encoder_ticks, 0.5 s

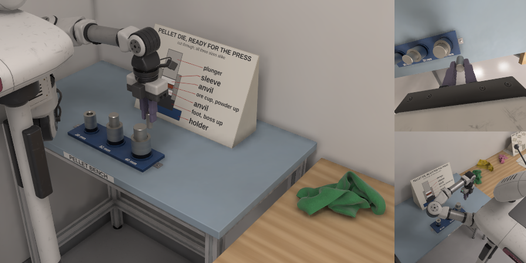R joints -48 101 68 135 67 97 89, 532 -117 181, 1 0 -100, 0 -100 0, 18. Torso joints 631. Base. Camera -449 -1058 992, 66 52 -54, 62 -79 0
1503,3197,2818,3579,2812,3157,3065,18,631,0,0,2048

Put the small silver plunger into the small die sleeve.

1213,3194,2809,3602,2801,3158,3332,8,631,0,0,2048
